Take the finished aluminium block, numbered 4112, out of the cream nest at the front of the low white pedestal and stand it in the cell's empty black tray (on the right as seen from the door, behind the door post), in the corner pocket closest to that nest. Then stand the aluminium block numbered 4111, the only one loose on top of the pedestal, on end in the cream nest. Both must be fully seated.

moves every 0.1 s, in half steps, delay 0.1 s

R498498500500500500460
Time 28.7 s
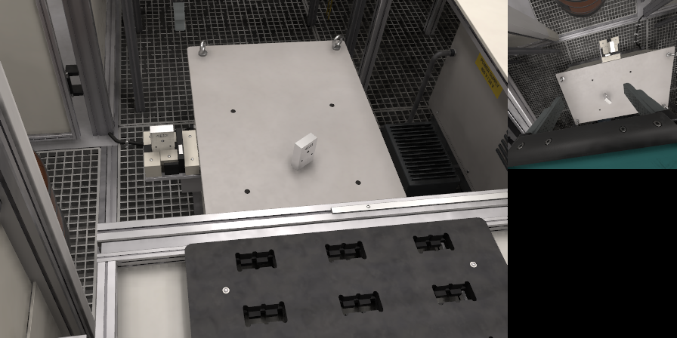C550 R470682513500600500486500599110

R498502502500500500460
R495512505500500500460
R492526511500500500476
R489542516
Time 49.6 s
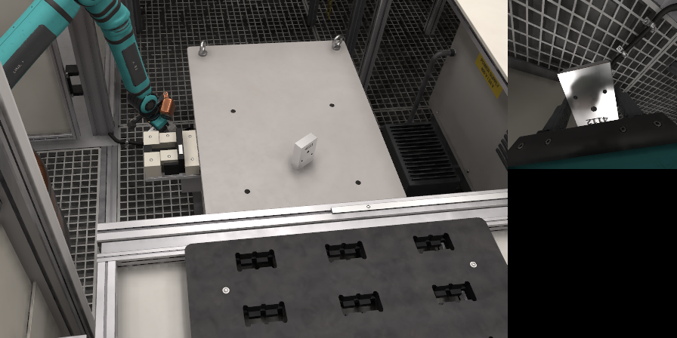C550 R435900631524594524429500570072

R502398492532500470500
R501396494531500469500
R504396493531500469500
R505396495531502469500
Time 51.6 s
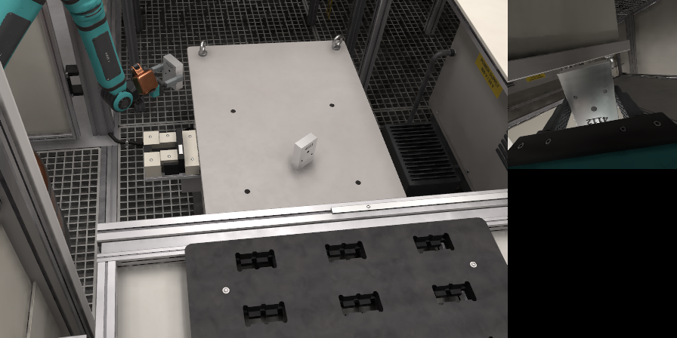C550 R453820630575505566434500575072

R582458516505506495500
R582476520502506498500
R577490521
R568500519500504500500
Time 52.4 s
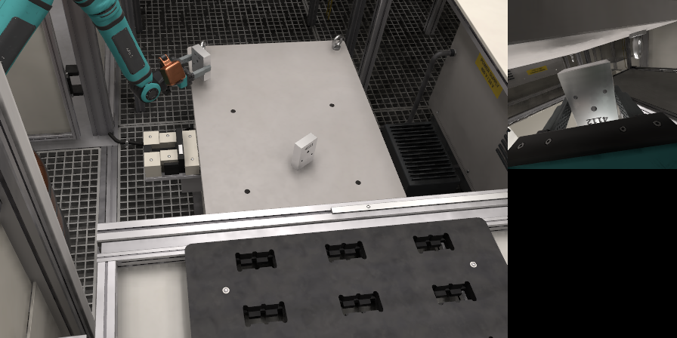C550 R476814635578501562438500578072

hold
R500496498
hold
hold
R498498500
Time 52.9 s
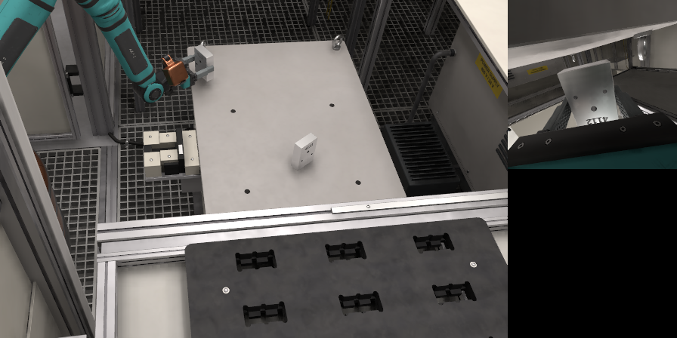C550 R478814636579500562438500579072

R498500500
R498504500
R500508500
R500510498
R498510498
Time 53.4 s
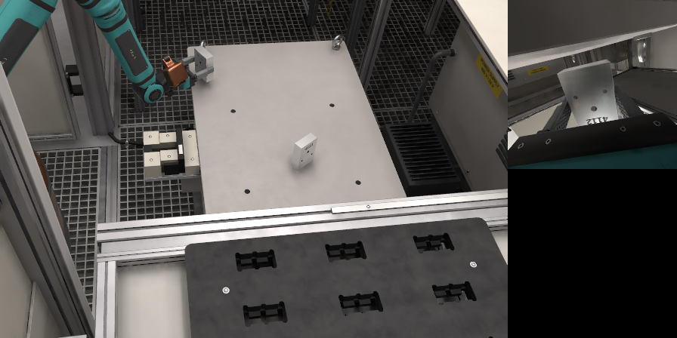C550 R478816636579500562438500579072

R498508498
R498508500
R498510500
R498510500
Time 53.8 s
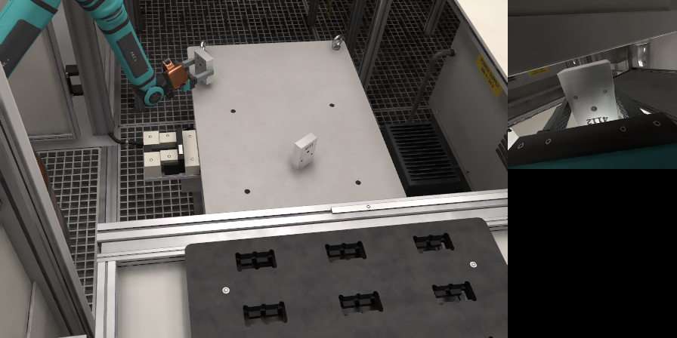C550 R478818636579500562438500579072

R498510498
R500506498
R500504498
hold
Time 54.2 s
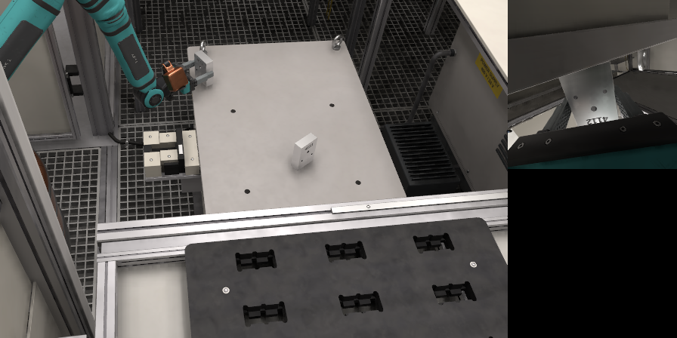C550 R478821636579500562438500579072

R500498500
hold
R500498500
hold
R498494500
hold
hold
R500494498
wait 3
R498496500
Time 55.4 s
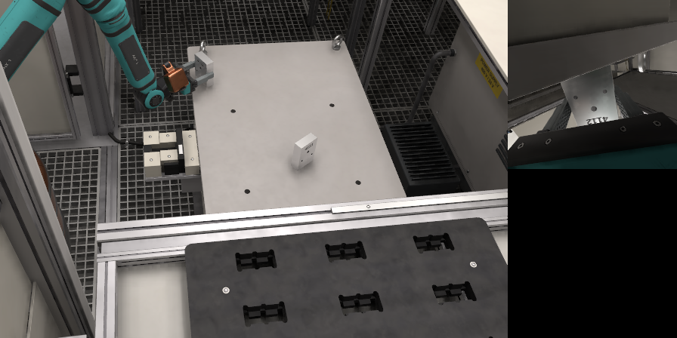C550 R478821636579500562438500579072

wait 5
R500496498
hold
hold
hold
hold
R498494500
hold
hold
hold
R500494498
hold
hold
R498496498500500500526
R498496500
hold
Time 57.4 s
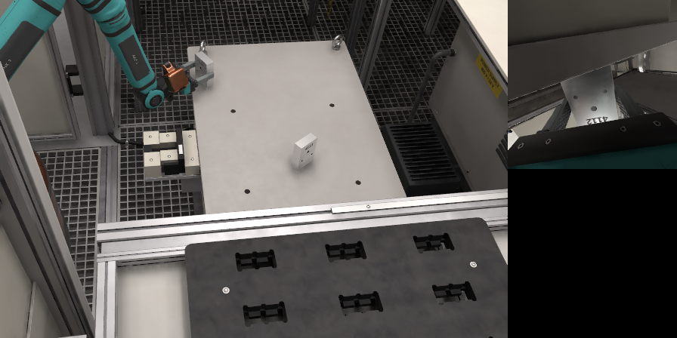C550 R478821636579500562438500579083

hold
hold
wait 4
R500498498497500504500
R500498500495500507500
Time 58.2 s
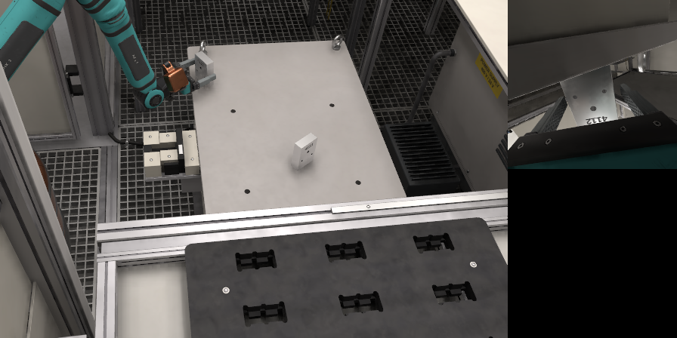C550 R478821636579500562438500579098

R500498500489500516500
R500498500483500523500
R502498500478500528500
R502498500473500531500
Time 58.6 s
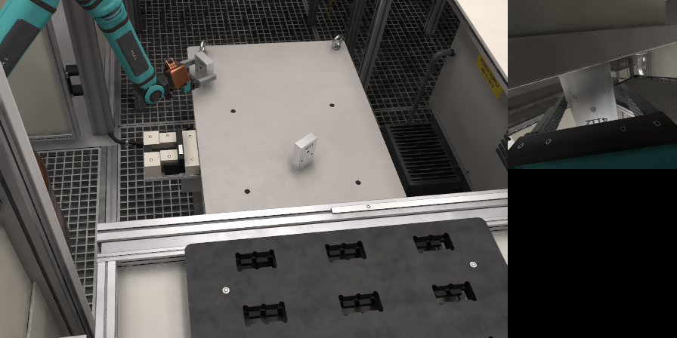C550 R478822636578512561438500579098

R502498500471500535500
R500498500470500537500
R500498500470502537500
R498498500471502535500
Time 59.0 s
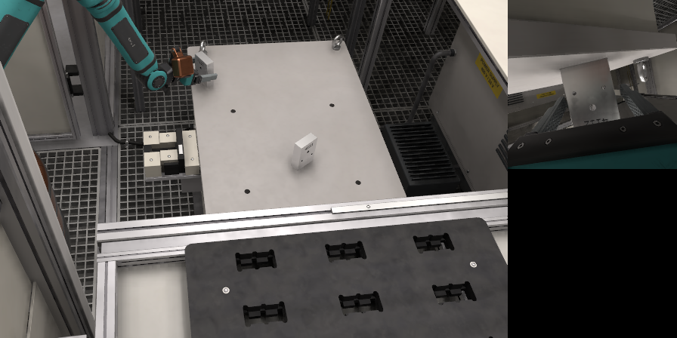C550 R479822636574536558438500579098

R498498498471500535500
R496498497473500535500
R499498496472500537500
R498498498472502537500
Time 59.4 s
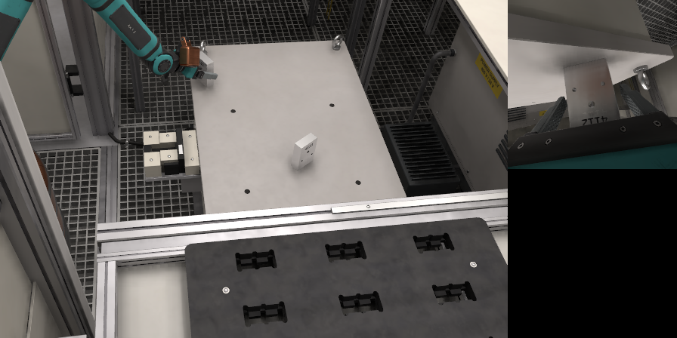C550 R479823636564558550439500579098

R498498498470500537500
R496496497471500535500
R495496497471500535500
R495498495473500535500
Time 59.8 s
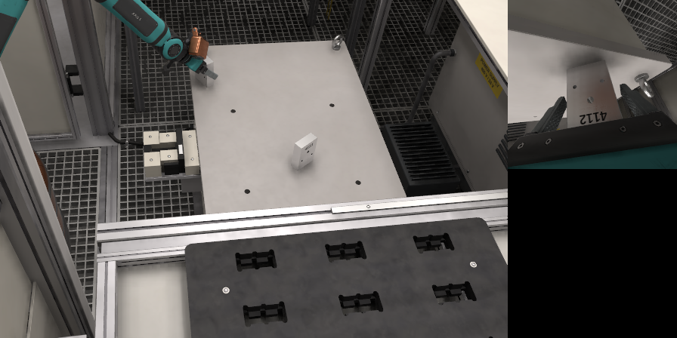C550 R479823636550577539439500579098

R495498497473500535500
R496500497473500535500
R495498497471500535500
R495498495471500535500
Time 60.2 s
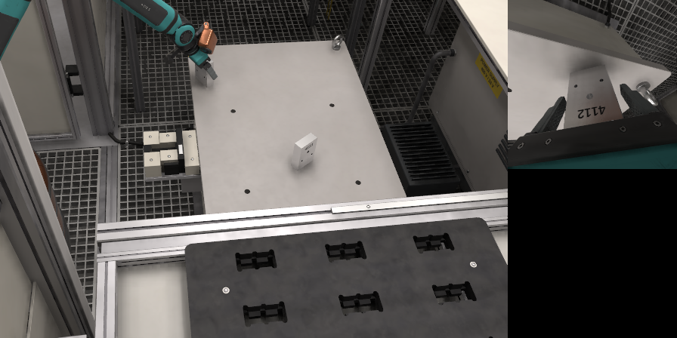C550 R478824636533591526439500579098

R495498495470500537500
R495496495473500535500
R495496495475500532500
R495498495478500528500
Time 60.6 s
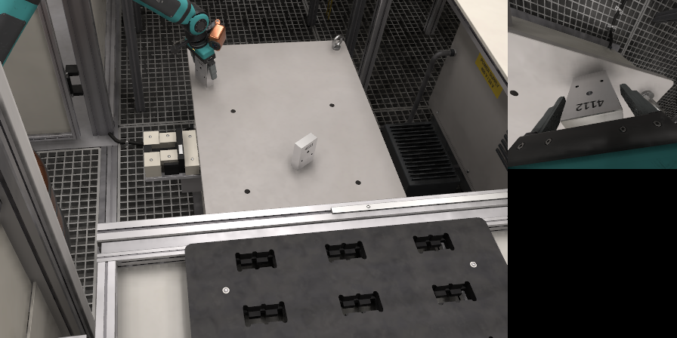C550 R477824635513599510439500579098

R496496497484500521500
R496498497487500516500
hold
hold
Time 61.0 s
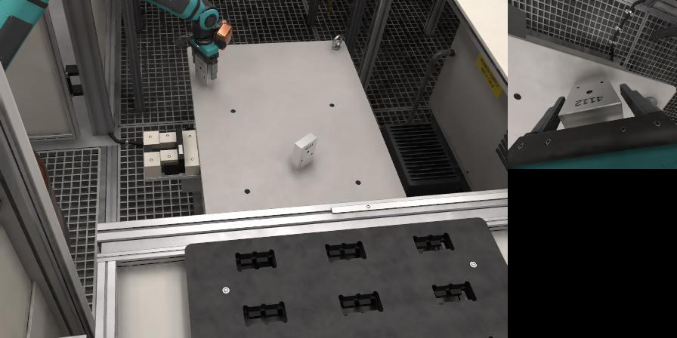C550 R477824635501600500439500579098

hold
hold
hold
R500496500500500500460
R500496498500500500460
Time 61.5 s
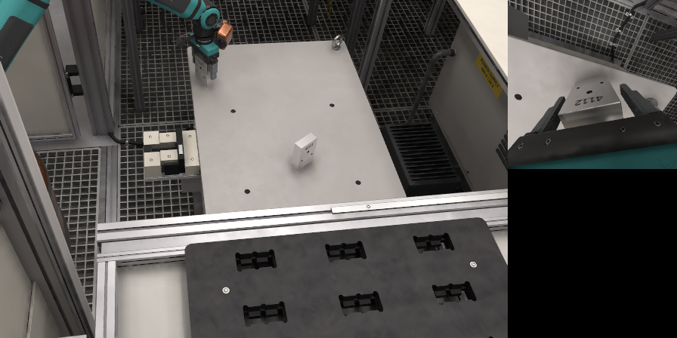C550 R477824635500600500439500579097

R500496498500500500460
R498496498502500500460
R498496500500500500490
R498496500500500500490
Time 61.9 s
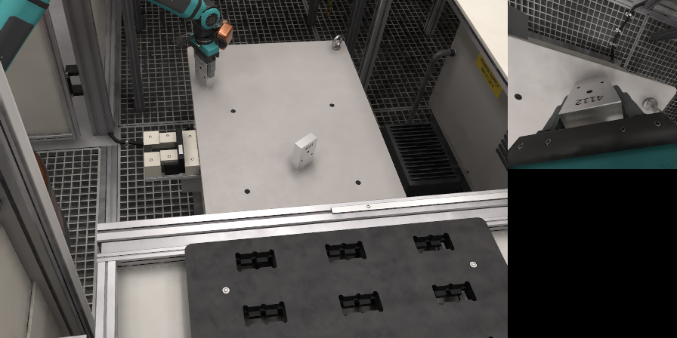C550 R477824635500600500439500579072

R498496500500500500490
hold
hold
R500496498
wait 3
R500492500
R500490500
R498484500
R498478498
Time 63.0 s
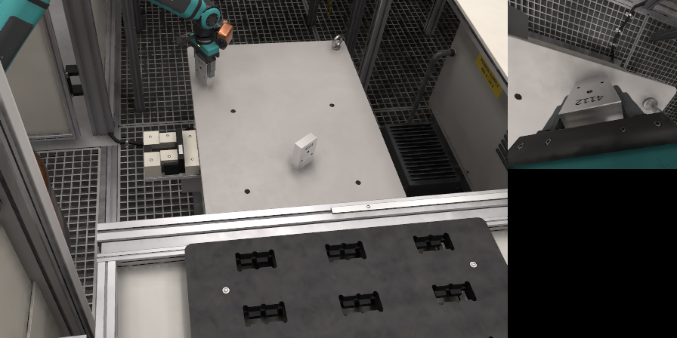C550 R477824635500600500439500579072

R498470498
R500462498
R500450498
R499436496
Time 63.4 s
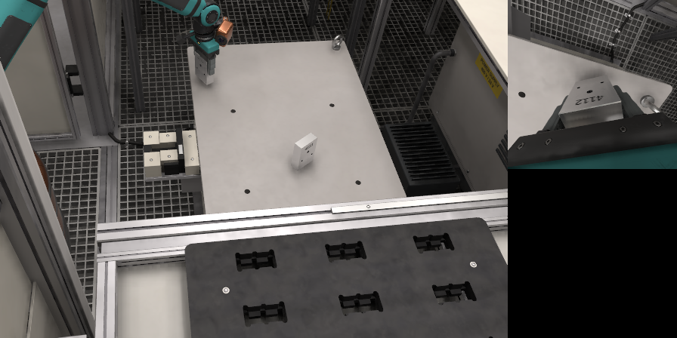C550 R477820634500600500439500579072

R498426489
R502416482500498500500
R503408474500496500500
R505400462
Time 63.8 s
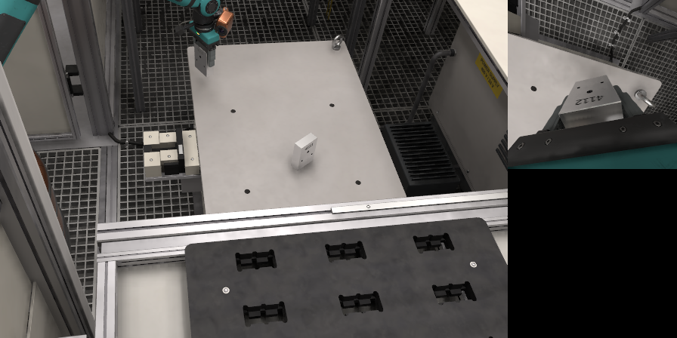C550 R477809633500600500438500579072

R507398454500494500500
R509396443500492500500
R509396436500490500500
R510398429500490500500
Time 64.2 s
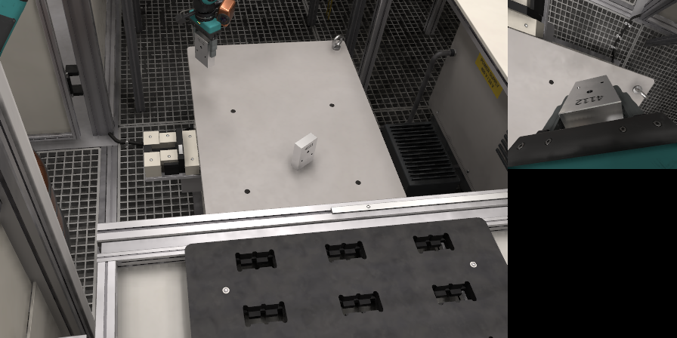C550 R478793625500600500435500576072

R511400423500488500500
R512404419500486500500
R513408415500484500500
R513410413500484500500
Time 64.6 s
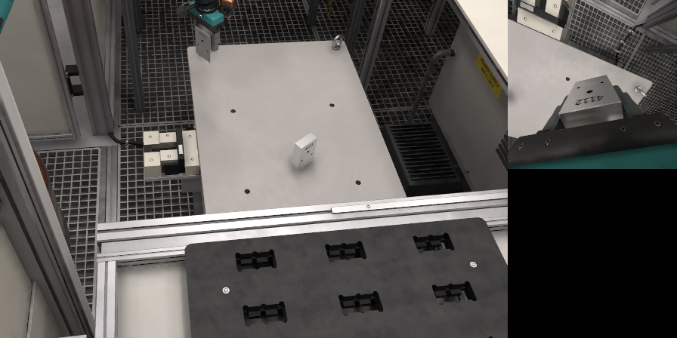C550 R480778613500600500430500571072

R514414411500482500500
R514416409500482500500
R514420407500480500500
R514424407500480500500
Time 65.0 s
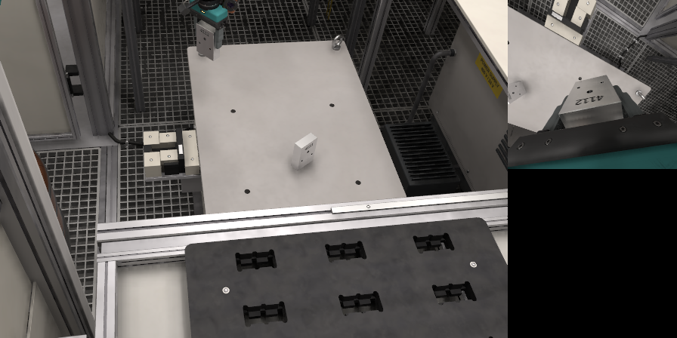C550 R482765598500600500423500564072

R514430409500480500500
R512436417500482500500
R510446427498484500500
R510454441498488498500
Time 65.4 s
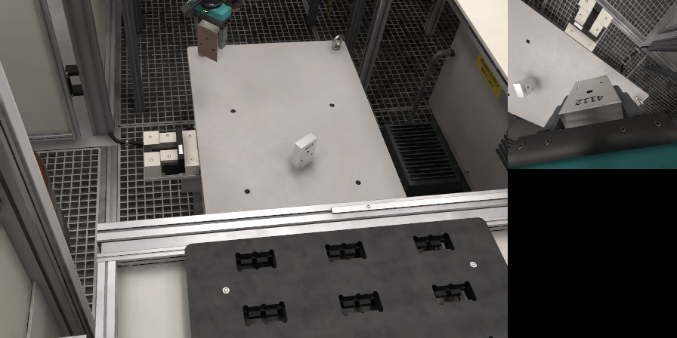C550 R484754584500600501416499555072

R505466454498490498500
R504474468500492500500
R502482478
R501486486
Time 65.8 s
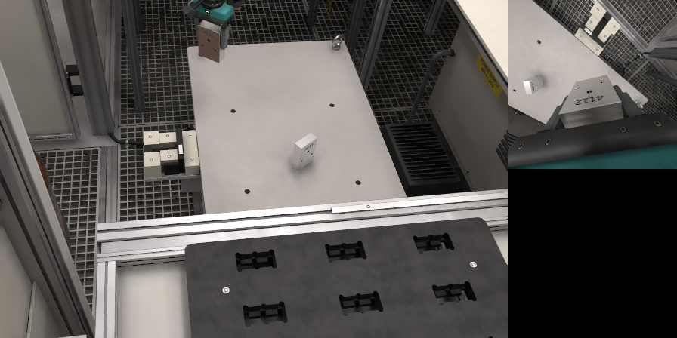C550 R485749576500600500413500550072

hold
hold
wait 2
R500490492500498500500
R501486484500496500500
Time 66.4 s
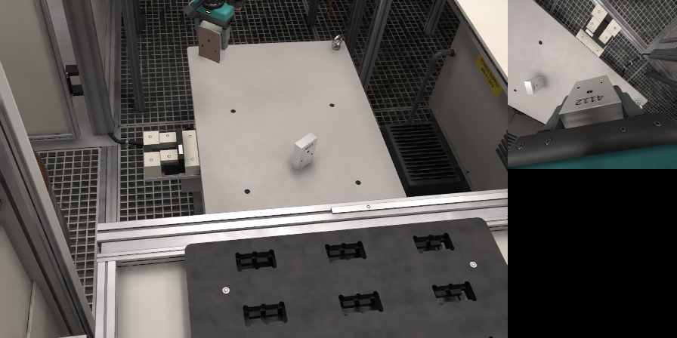C550 R486749575500600500413500549072

R504476470500494498500
R506470458500492498500
R507460442500488500500
R510454431500484500500
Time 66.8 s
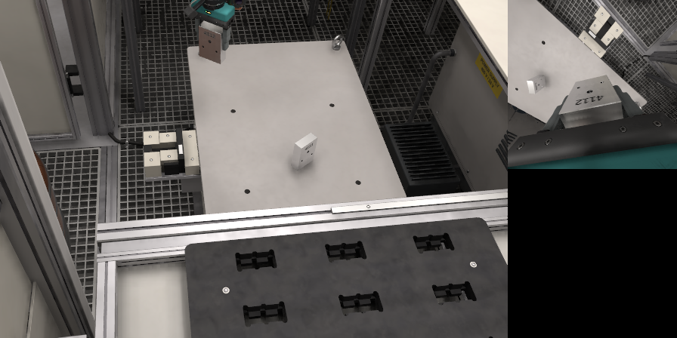C550 R486747572501600500412500547072

R512448417500480500500
R513444405500478500500
R515442395500478500500
R515442391500476500500
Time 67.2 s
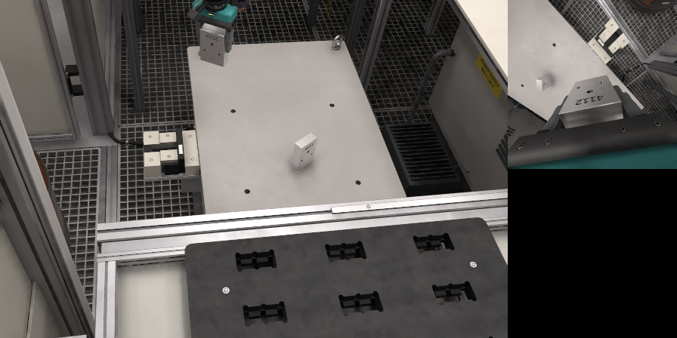C550 R488740559500600500407500537072

R517444391500476500500
R517446393500476500500
R517448391498478500500
R517450391498478500500
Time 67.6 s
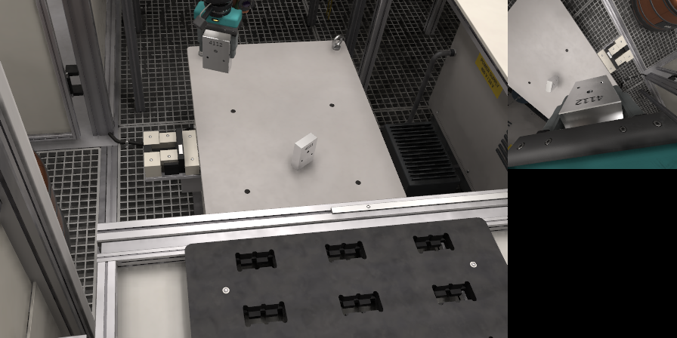C550 R491731542500600501403500524072

R517452391498478500500
R517454391500478500500
R518456389500480500500
R518456387500482500500
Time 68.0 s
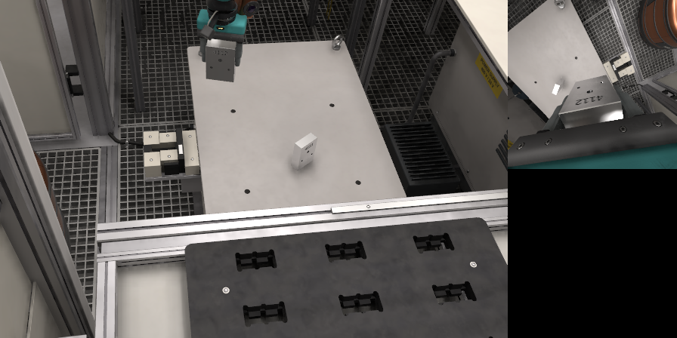C550 R494724524500600500401500512072

R516460387500482500500
R516460387498482500500
R516460387498482500500
R516460387498484500500
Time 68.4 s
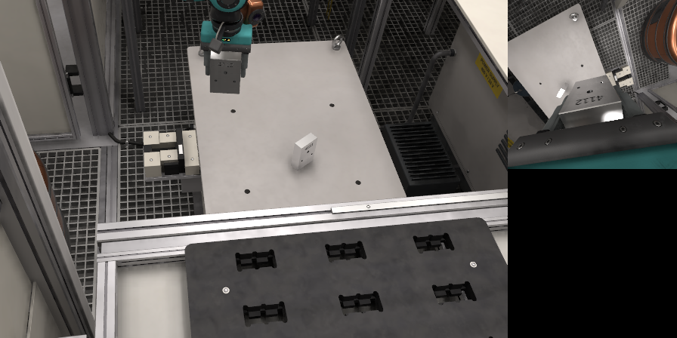C550 R496718505500600501400500501072

R518462389500486500500
R516466389500488500500
R518470389500488500500
R516470387498490500500
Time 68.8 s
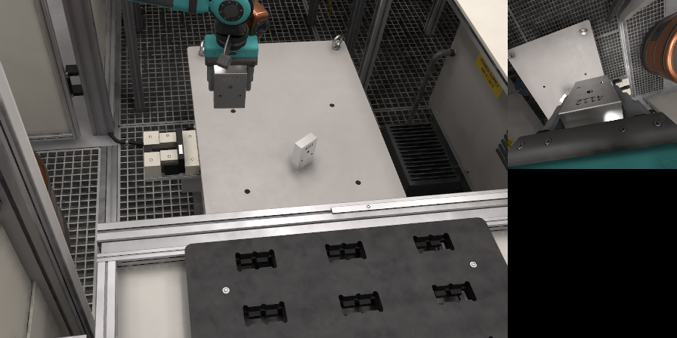C550 R499713486500600501400500492072

R516472387498492500500
R516472387498494500500
R518474387
R519476385500496500500
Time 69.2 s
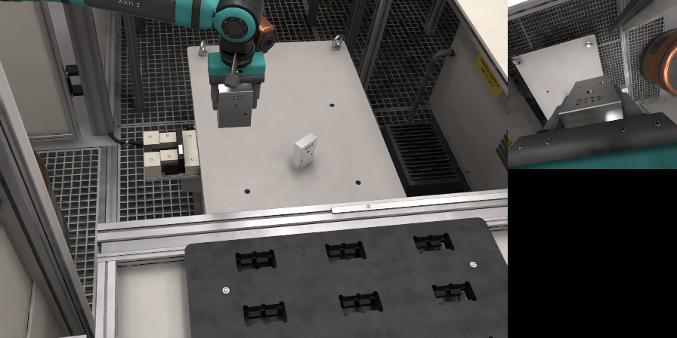C550 R502709467500600500401500487072

R519478385
R519480385
R519480385
R519482385
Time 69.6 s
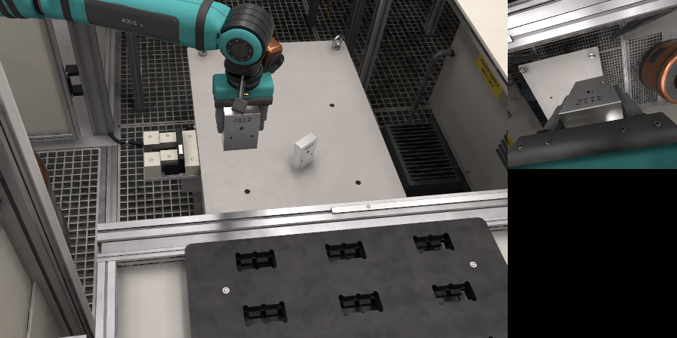C550 R505706448500600501401500485072

R519484385
R519486385
R517488385
R519490385
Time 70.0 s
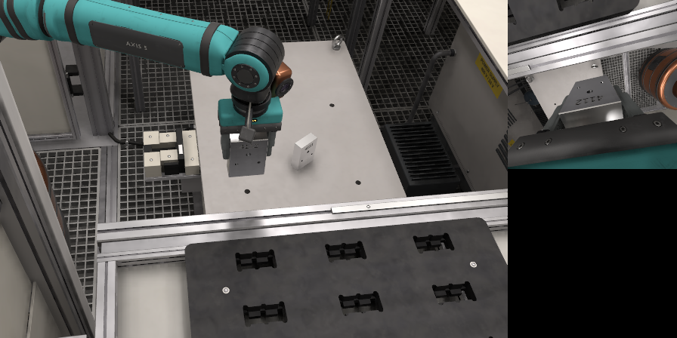C550 R509704429500600501401500485072

R517492385
R518496387
R514498397
R514498407
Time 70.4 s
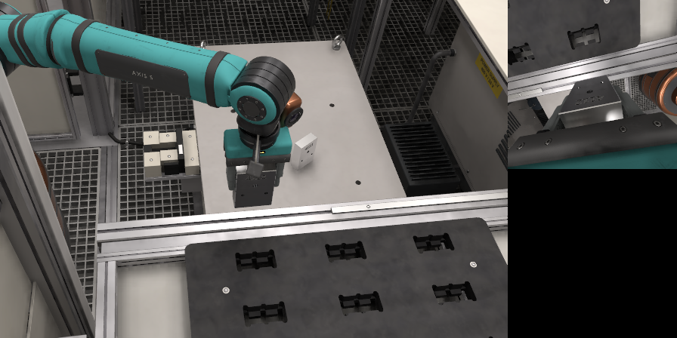C550 R512704409500600501401500485072

R511498423
R509496436
R505496456
R502496470
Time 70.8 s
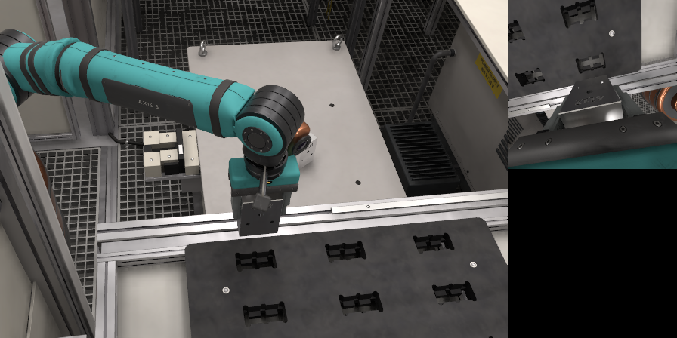C550 R514705395500600501401500485072

hold
hold
hold
hold
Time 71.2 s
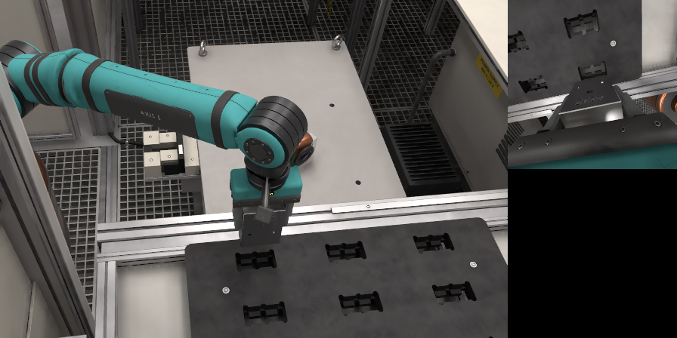C550 R515705391500600500401500485072

hold
hold
R495492503
R495492505
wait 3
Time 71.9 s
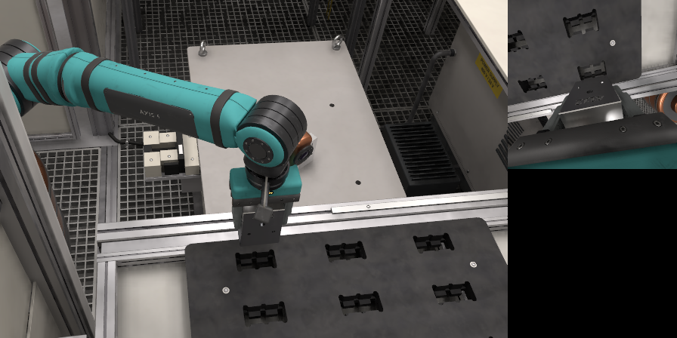C550 R514705391500600500401500485072

hold
R496496497
R495498493
R494504487
R495510485498502498500
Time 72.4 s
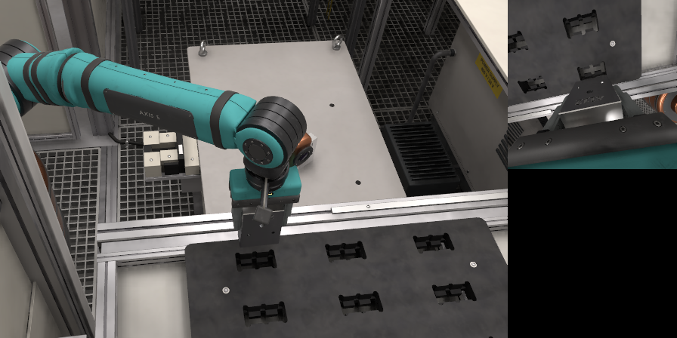C550 R514706391500600500401500485072

R495516483
R495520485
R494524487
R496524489
